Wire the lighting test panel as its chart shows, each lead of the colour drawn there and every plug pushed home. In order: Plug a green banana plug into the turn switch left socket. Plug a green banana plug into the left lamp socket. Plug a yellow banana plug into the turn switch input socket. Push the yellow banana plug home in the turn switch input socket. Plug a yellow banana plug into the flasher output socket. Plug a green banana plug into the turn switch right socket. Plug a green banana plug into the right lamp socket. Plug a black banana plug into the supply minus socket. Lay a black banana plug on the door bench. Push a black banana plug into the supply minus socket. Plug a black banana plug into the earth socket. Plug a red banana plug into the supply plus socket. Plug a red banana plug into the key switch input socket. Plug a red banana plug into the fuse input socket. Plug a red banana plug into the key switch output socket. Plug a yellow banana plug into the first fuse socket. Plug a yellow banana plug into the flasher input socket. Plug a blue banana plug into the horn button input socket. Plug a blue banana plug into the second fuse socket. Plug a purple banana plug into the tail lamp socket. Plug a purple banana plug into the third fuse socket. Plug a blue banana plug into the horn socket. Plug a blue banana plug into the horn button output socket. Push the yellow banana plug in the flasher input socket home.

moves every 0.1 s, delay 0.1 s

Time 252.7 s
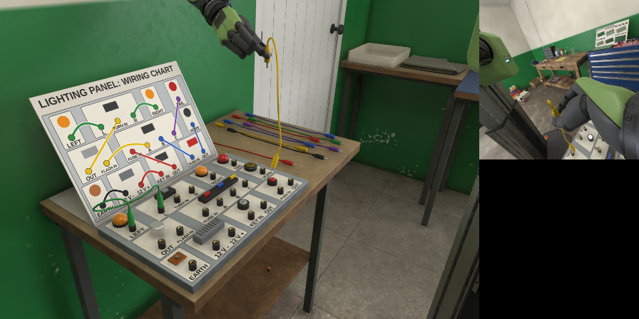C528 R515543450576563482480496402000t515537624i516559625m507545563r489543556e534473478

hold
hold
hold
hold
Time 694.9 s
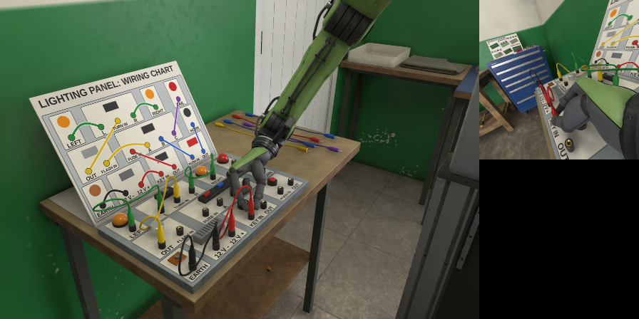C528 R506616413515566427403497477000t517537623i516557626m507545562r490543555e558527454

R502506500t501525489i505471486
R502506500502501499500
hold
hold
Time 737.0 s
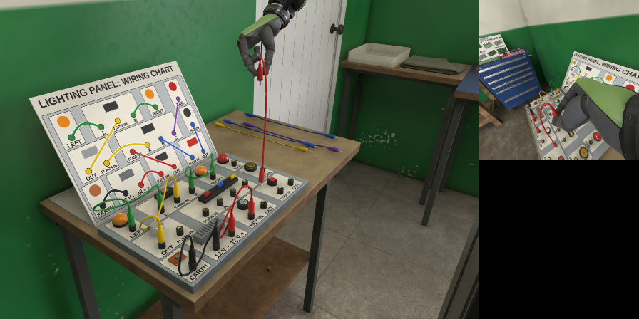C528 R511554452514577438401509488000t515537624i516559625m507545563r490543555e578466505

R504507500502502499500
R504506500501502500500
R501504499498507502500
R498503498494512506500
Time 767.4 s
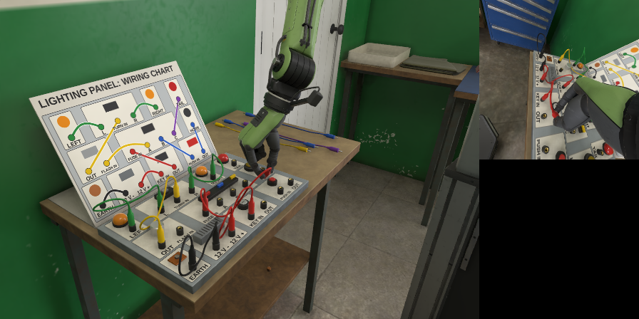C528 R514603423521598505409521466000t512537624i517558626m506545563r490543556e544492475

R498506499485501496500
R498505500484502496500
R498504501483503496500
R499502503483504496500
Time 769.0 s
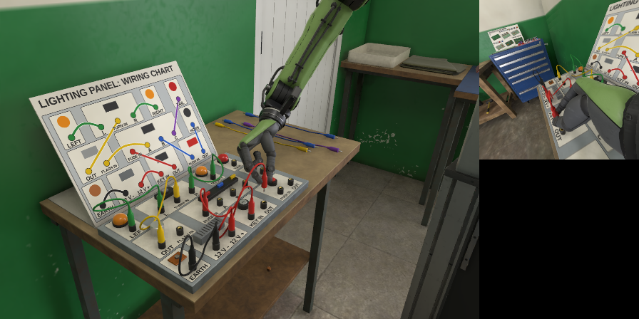C528 R513605423523571433404505472000t514536625i516558626m506545563r490543556e562511472

hold
hold
R500501500499501501500t501515495
R500503500
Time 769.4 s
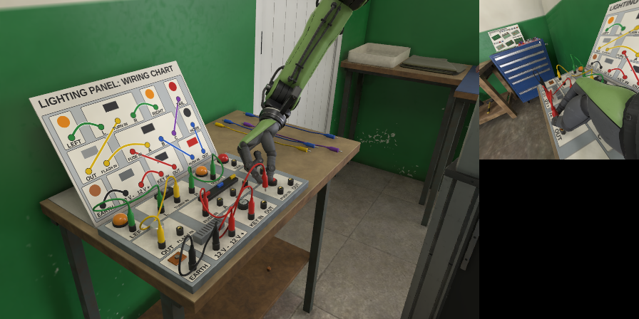C528 R513604423523570433404506472000t515536625i516558626m506545563r490543556e562511472

R501505500499502502500
R501507500498502503500
R501507500497503503500
R501507500498503502500
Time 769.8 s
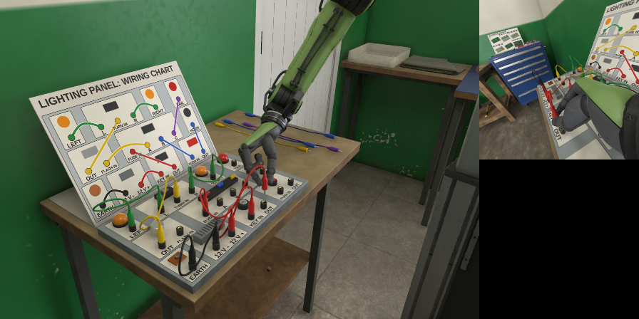C528 R513606423520569431403502474000t515536625i516558626m506545563r490543556e564514471

R501507499498502503500
R501508499498502503500
R501506499499502502500
R501504500499501501500
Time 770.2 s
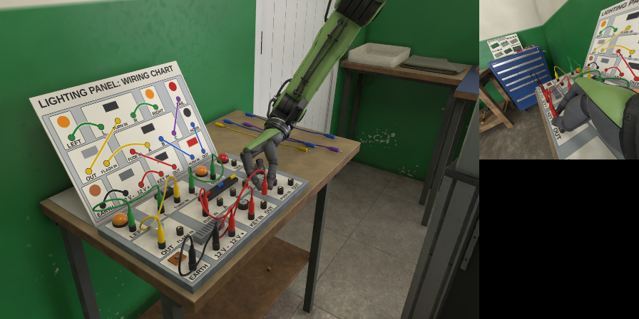C528 R513609423514568428403497478000t515536625i516558626m506545563r490543556e567519468

R501502500499501501500
Rt501515495i503485495
hold
hold
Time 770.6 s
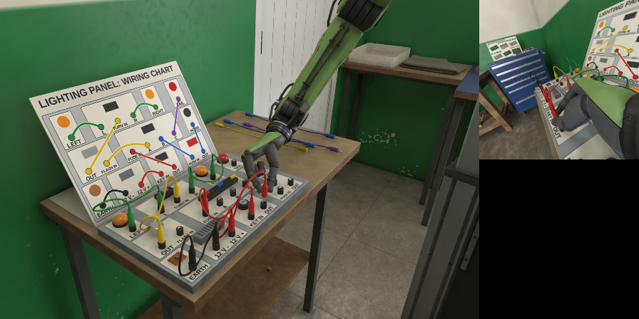C528 R514610423513567427402496479000t514536625i516558626m506545563r490543556e567521467

hold
hold
R500500500500500499500
R500500500500501498500
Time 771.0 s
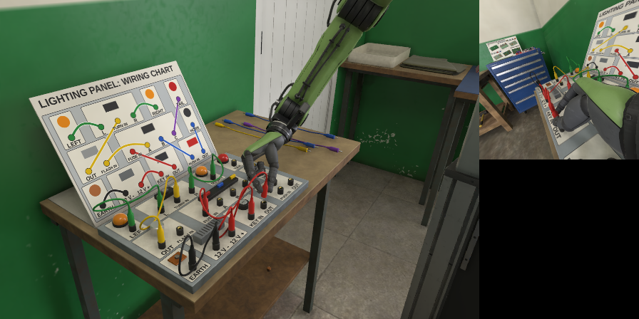C528 R514610423513567427402496479000t513536624i517558626m506545563r490543556e567521467

R500501500500502497500
R500501501500502497500
R500502501501502498500
R500503500
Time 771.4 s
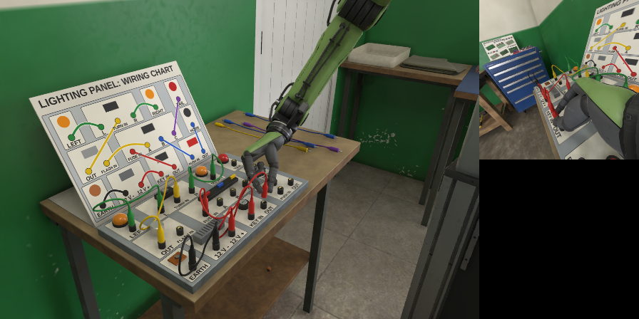C528 R514611423513567427402499482000t513537624i517558626m506545563r490543556e568521467

R500504500500502500500
R500504500
R500503500
R500502500500501500500t502516495i501484494
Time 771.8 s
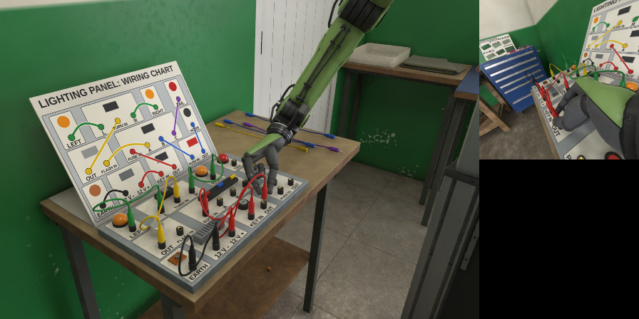C528 R513612423512567427401500484000t514536624i517558626m506545563r490543556e568522466

Rt503519493i502481492
Rt503522492i503478491
Rt504525490i505476489
Rt504527488i505474487
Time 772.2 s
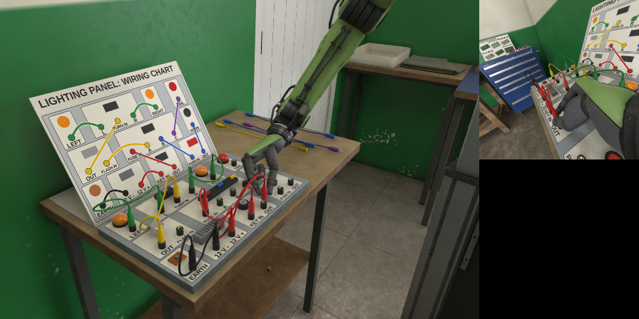C528 R513613423511567426401500485000t514536625i516558626m506545563r490543556e568522466

R500501499t504530487i504471486
hold
R500502500
R500503500500501500500t504529487
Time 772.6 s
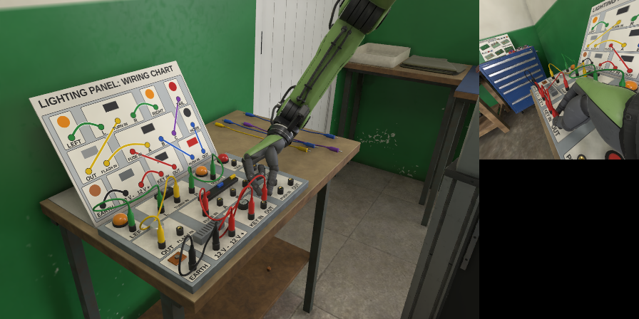C528 R513613423511567426401500485000t514537624i517557626m506545563r490543556e568522466

R500504499
R501505499500502500500
R501505499
R500506499500502500500
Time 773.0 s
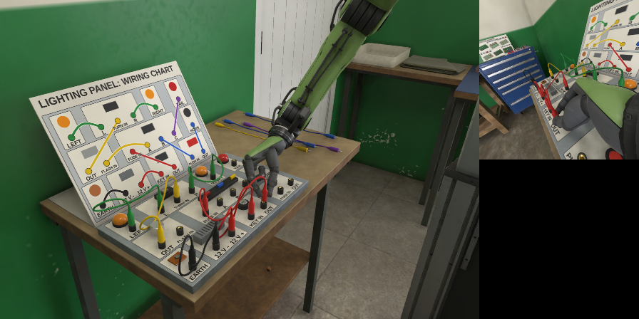C528 R514614423510567426401500487000t514537624i517558626m506545563r490543556e569524465

R501507500
R501506500501502500500
R501506500501502500500
R501506499
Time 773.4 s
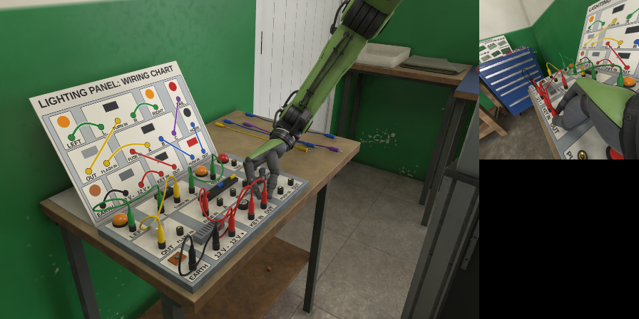C528 R513615423508566426401500488000t515537624i517558626m506545563r490543556e569525464

R500506499
R500506499
hold
R500505499501501499500
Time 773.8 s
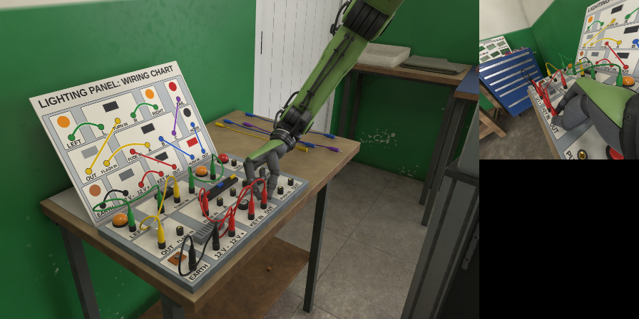C528 R513616423507566425401499489000t517537624i517558626m506545563r490543556e569526463

hold
hold
R501504499
R501503499
R501501498501500500500
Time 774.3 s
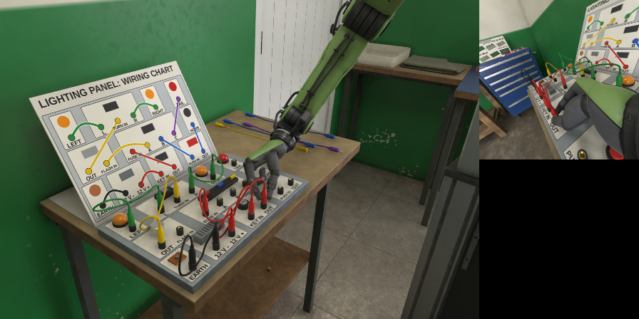C528 R513616423508566425401500489000t517538624i517558626m506545563r490543556e569526463

R501500498501499500500
R501499498
R501499499
hold
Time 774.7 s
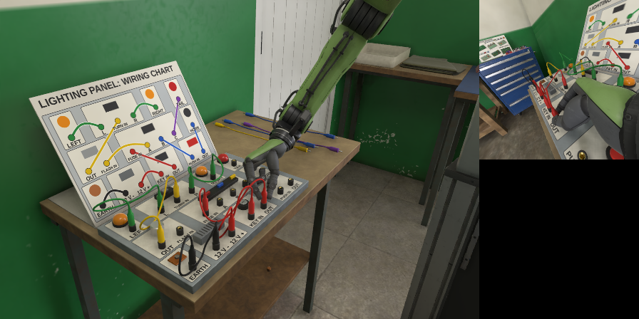C528 R513615423509566426401500488000t515538624i517558626m506545563r490543556e569525464

R501500499501500500500
hold
R501500499500500500500
Rt504528487i505470485
hold
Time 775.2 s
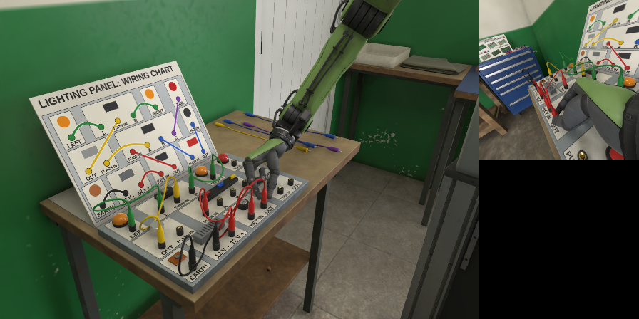C528 R514615423509567426401500488000t515538624i517558626m506545563r490543556e569525464

Rt503522491i503477490
Rt501508498i502492498
Rt500499500i500501500
Rt499498500i498502500
Rt499497500i499503500
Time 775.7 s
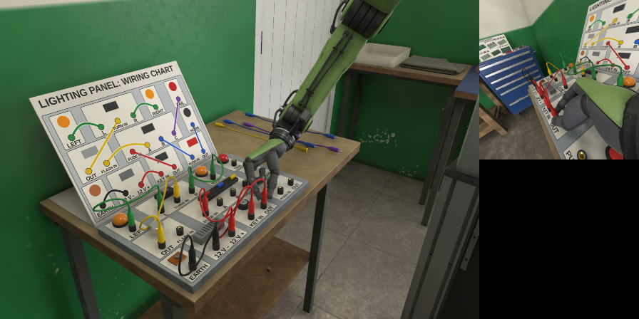C528 R514615423509567426401500488001t516537625i518560627m506545563r490543556e569525464

Rt500496499i499503499
Rt500493500i498506499m500499505r500498504
Ri498504499m500499504r500497506
Rm500499508r500498508
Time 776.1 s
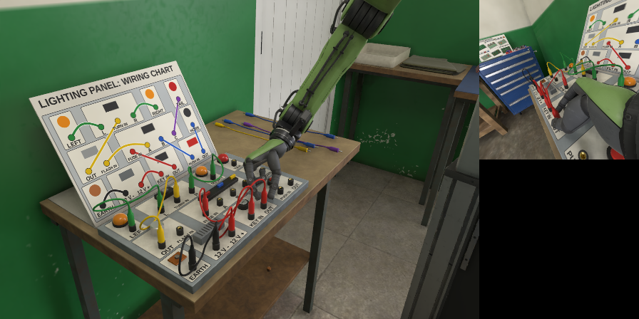C528 R514615423509567426401500488007t515532624i516564626m506545564r490542556e570525464

Ri500499500m500500504r500499506
Ri500499500m500501504r500500504
Rm500500502r500500502
Rm500500502
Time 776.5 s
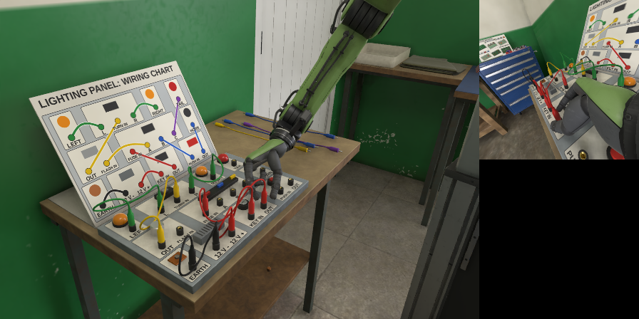C528 R514615423509567426401500488012t515528625i515566626m507544571r490540565e570525464

Rm500500502r500500501
Rm500500502
hold
R500498501m500500501
R499496503500499500500
R499493506500497501500
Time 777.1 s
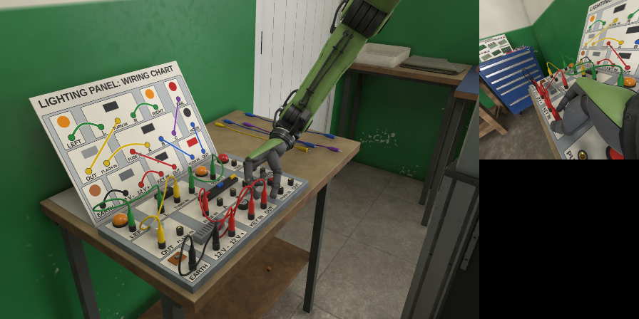C528 R514615423509567426401500487011t515528625i515566626m507544574r490540566e569524464

R499490508500495501500
R498484511501493501500
R498480512500491501500
R497475510500489501500
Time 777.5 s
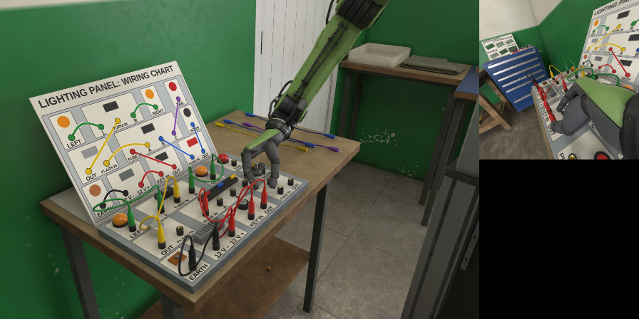C528 R513609427515568428402499479011t515528625i515566626m507544574r490540566e567520467

R496471507499487500500
R496469502499485500500
R497470498499485499500
R498474496499487499500
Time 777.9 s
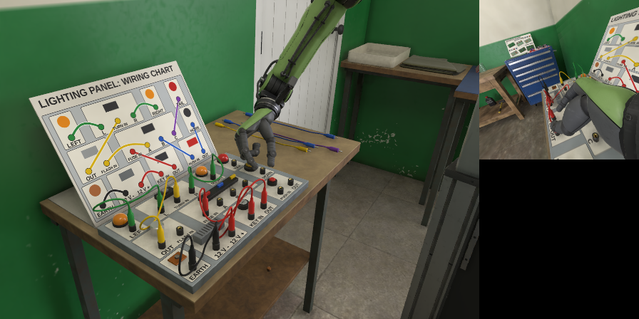C528 R513597429528567431408498460011t515528625i515566626m507544574r490540566e559510472

R500480496498490499500
R501487498499493499500
R501492499499496499500
R501496499
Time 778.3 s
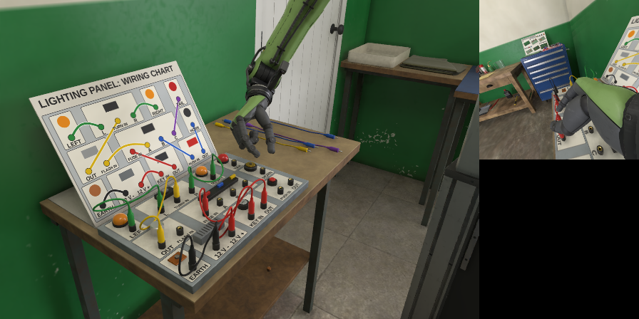C528 R513590428539566435414499448011t515528625i515566626m507544574r490540566e551502474

hold
hold
hold
B500500497
B500500488
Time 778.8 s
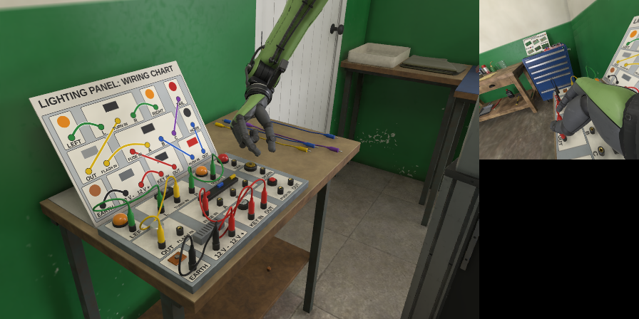C528 R513589428539565435415499448011t515528625i515566626m507544574r490540566e551501474

B500500474
B500500460
R501500502 B500500448
B500500438
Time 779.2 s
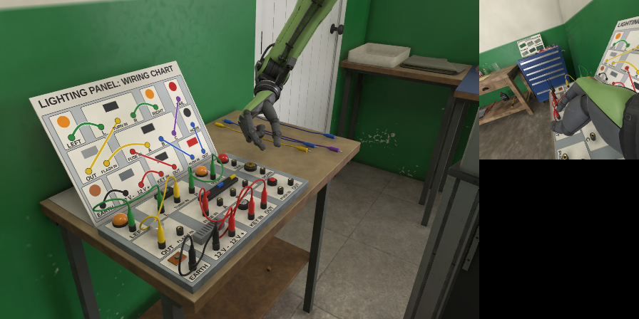C528 R518589437533565432411499455011t515528625i515566626m507544574r490540566e557501479

B500500431
B500500427
B500500424
B500500424
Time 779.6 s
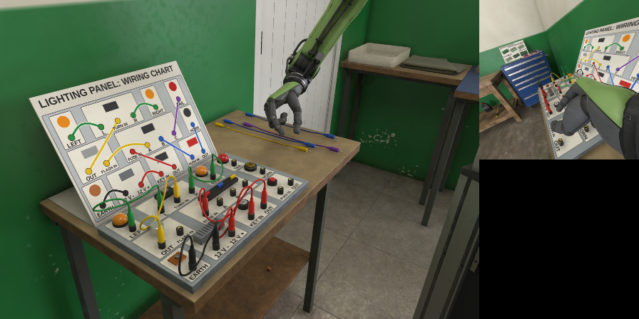C528 R532589457518565426403499475011t515528625i515566626m507544574r490540566e578501489

B500500427
B500500433
B500500440
B500500450
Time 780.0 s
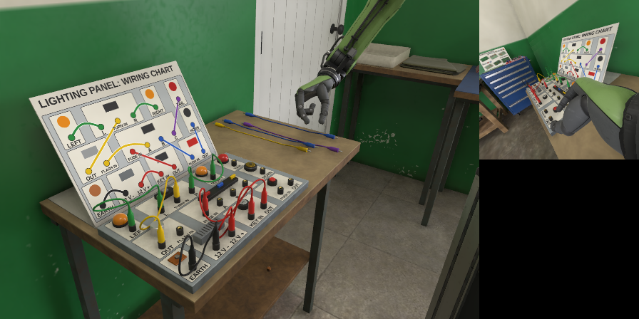C528 R550589474502565424400499496011t515528625i515566626m507544574r490540566e602501495

B500500463
B500500476
R499499499 B500500489
R498499499
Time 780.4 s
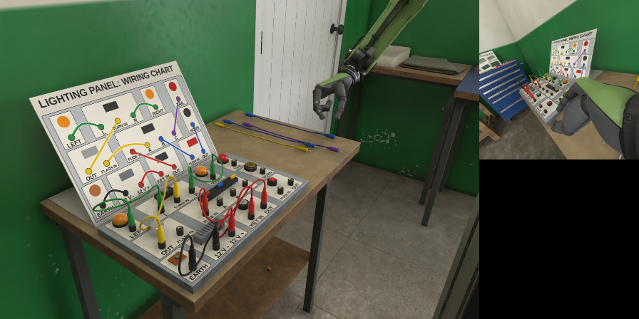C528 R560589480495565424400499506011t515528625i515566626m507544574r490540566e616501496

hold
hold
hold
hold
R496500501502499500500
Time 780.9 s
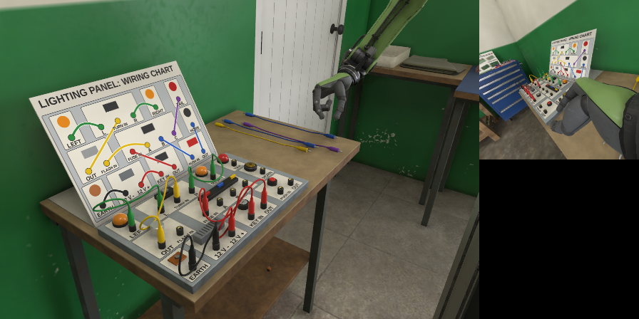C528 R559589480495565424400499506011t515528625i515566626m507544574r490540566e616501496

R491500502504499499500
R483501503508498499500
R476502505512497498500
R471503507516497498500
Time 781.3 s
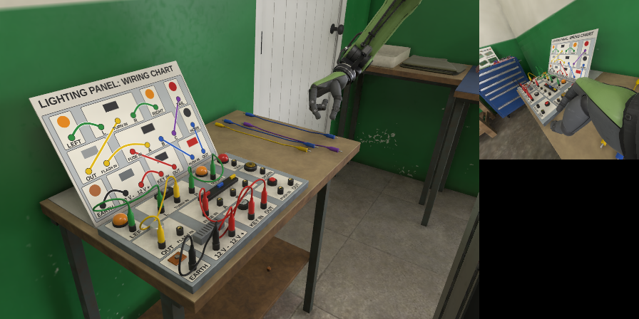C528 R555590481497570428400500504011t515528625i515566626m507544574r490540566e614499498

R469505508518498498500
R470507508519500499500
R473508508519502499500
R476508509518504500500
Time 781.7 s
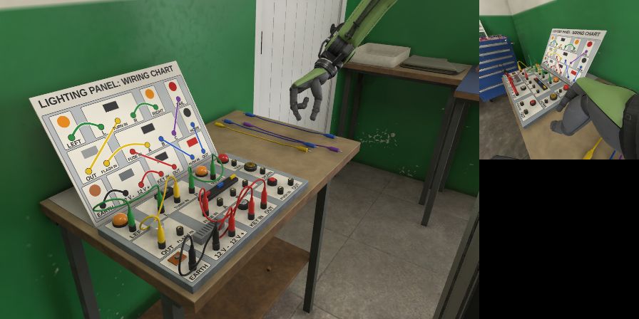C528 R543593485501585448400502501011t515528625i515566626m507544574r490540566e605494501

R479508509517505500500
R481508509517508500500
R483507509516510500500
R485506509515511501500
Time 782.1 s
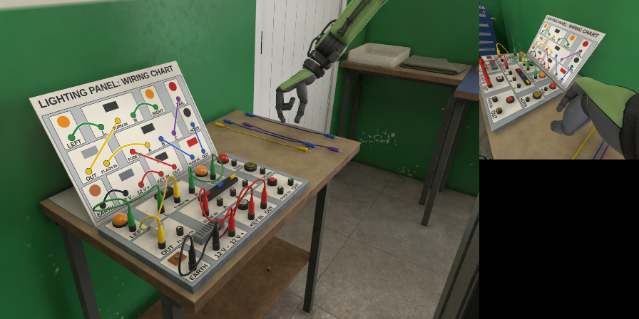C528 R533597490499596471400502509011t515528625i515566626m507544574r490540566e602493502

R487506510514512501500
R488505510513513500500
R490503511512514500500
R492502512512515499500
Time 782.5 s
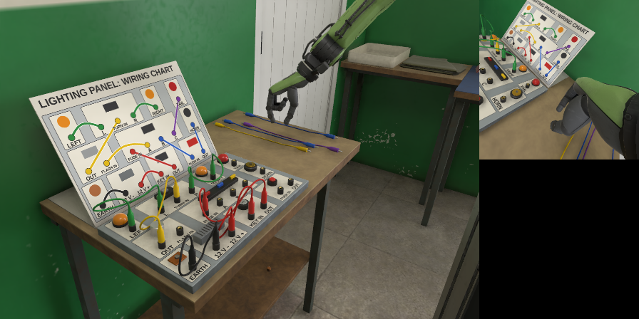C528 R527600495495600492404498527011t515528625i515566626m507544574r490540566e604499500

R493502512511516499500
R494502511510516498500
R495501510509516498500
R496501510508517497500
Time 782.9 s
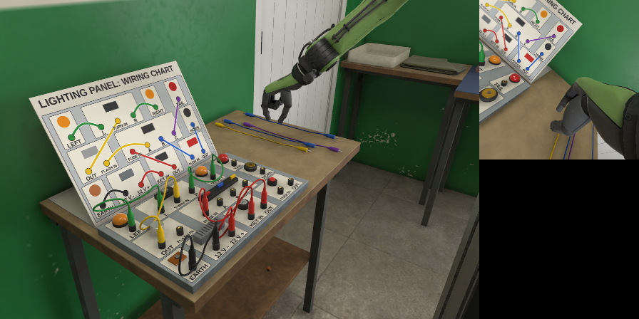C528 R524601501498600509412494547011t515528625i515566626m507544574r490540566e606507496

R497501511508517496500
R498500510507517496500
R499499509506517496500
R499498508505515495500
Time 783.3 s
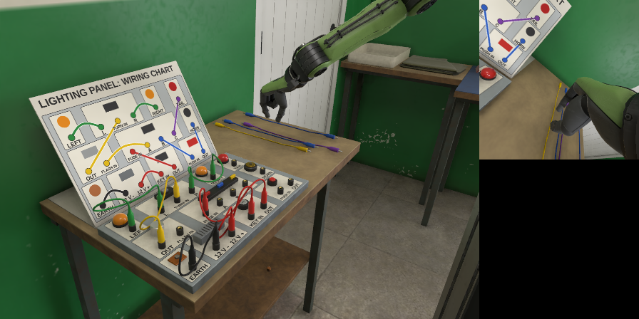C528 R523602507506598519426491567011t515528625i515566626m507544574r490540566e605517490

R500499507504513496500
R500499505503509497500
R500499503502506498500
R500499502501503499500
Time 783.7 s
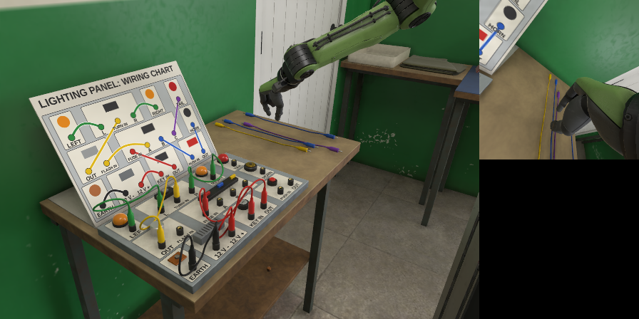C528 R524602510516596523440491580011t515528625i515566626m507544574r490540566e601523486

hold
hold
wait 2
R500500501501502499500
R500499502501505498500
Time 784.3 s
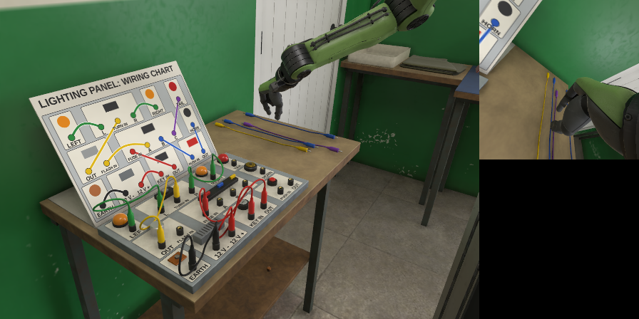C528 R524601511517596523442491581011t515528625i515566626m507544574r490540566e600524485

R500499503502508497500
R500498504502511495500
R501498506502514494500
R502497507502516493500
